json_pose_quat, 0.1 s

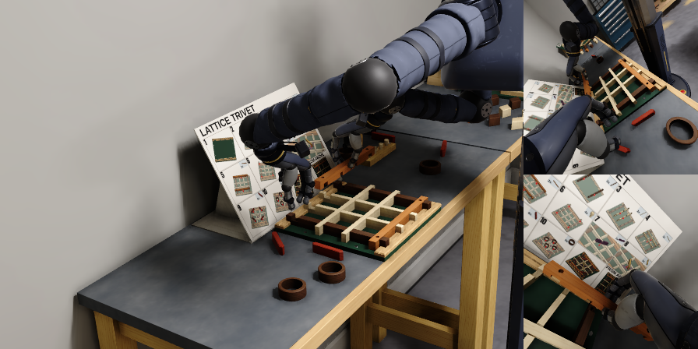R 377 -42 93, 8 -3 -100, 94 -33 8, 13, tips 15 33 124, 24 61 125, 6 60 125, -11 43 56, -22 42 51. L 414 307 142, 0 0 -100, 37 93 0, 23, tips 15 -28 124, 24 -66 126, 6 -66 126, -10 -40 66, -21 -39 59. Base. Camera -2 1783 866, 29 -87 -39, -95 -29 -6
{"right": {"position": [0.377, -0.042, 0.093], "rotation": [0.033, 0.816, 0.577, 0.023], "gripper": 0.013, "thumb": [0.015, 0.033, 0.124], "index": [0.024, 0.061, 0.125], "middle": [0.006, 0.060, 0.125], "ring": [-0.011, 0.043, 0.056], "little": [-0.022, 0.042, 0.051]}, "left": {"position": [0.414, 0.307, 0.142], "rotation": [0.001, -0.189, -0.982, 0.000], "gripper": 0.023, "thumb": [0.015, -0.028, 0.124], "index": [0.024, -0.066, 0.126], "middle": [0.006, -0.066, 0.126], "ring": [-0.010, -0.040, 0.066], "little": [-0.021, -0.039, 0.059]}, "base": [0.000, 0.000, 0.000]}

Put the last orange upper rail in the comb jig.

{"right": {"position": [0.392, -0.002, 0.095], "rotation": [0.031, 0.815, 0.578, 0.024], "gripper": 0.000, "thumb": [0.017, 0.052, 0.117], "index": [0.022, 0.052, 0.121], "middle": [0.005, 0.051, 0.120], "ring": [-0.011, 0.043, 0.055], "little": [-0.021, 0.041, 0.052]}, "left": {"position": [0.413, 0.308, 0.142], "rotation": [0.000, -0.189, -0.982, 0.000], "gripper": 0.024, "thumb": [0.015, -0.027, 0.124], "middle": [0.006, -0.067, 0.126], "ring": [-0.010, -0.041, 0.066], "little": [-0.021, -0.039, 0.058]}}
